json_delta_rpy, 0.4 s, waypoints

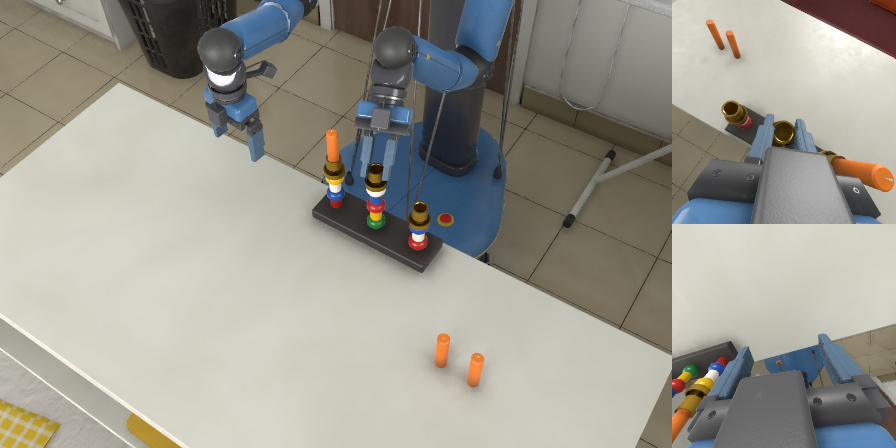R 638 2 150, 0 0 -100, 0 -100 0, 94. L 552 279 181, 63 32 -71, 46 -89 0, 29. Camera 1276 888 1217, -44 -44 -78, -67 74 -4

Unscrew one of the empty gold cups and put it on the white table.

{"right": {"position": {"x": -0.2, "y": -0.4, "z": 0.2}}, "left": {"position": {"x": -0.2, "y": -0.7, "z": 1.6}, "grip": 0.57}}
